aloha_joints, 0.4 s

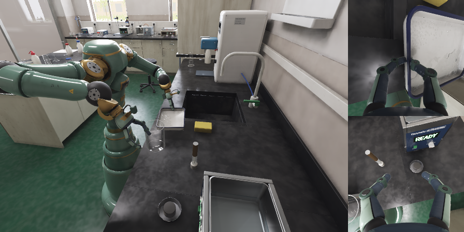R joints 48 115 -49 120 81 -39 123, 352 -425 1060, 68 -12 -72, -18 -98 0, 47, tips 0 -29 96, 0 29 97. L joints 46 44 -63 127 -136 74 -15, 352 49 881, 36 -35 -86, -2 -93 37, 0, tips 0 5 96, 0 -4 96. Torso joints 381. Camera 504 -771 1378, -15 82 -55, 99 17 -1
[0.802, 0.770, -1.100, 2.221, -2.375, 1.295, -0.258, 0.00, 0.000, 0.005, 0.096, 0.000, -0.004, 0.096, 0.843, 2.008, -0.864, 2.100, 1.418, -0.683, 2.152, 0.57, 0.000, -0.029, 0.096, 0.000, 0.029, 0.097, 0.381]

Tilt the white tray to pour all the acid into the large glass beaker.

[0.986, 0.729, -1.032, 2.160, -2.051, 1.378, -0.450, 0.00, 0.000, -0.023, 0.071, 0.000, 0.030, 0.060, 0.843, 2.008, -0.864, 2.100, 1.418, -0.683, 2.153, 0.57, 0.000, -0.030, 0.096, 0.000, 0.029, 0.097, 0.381]
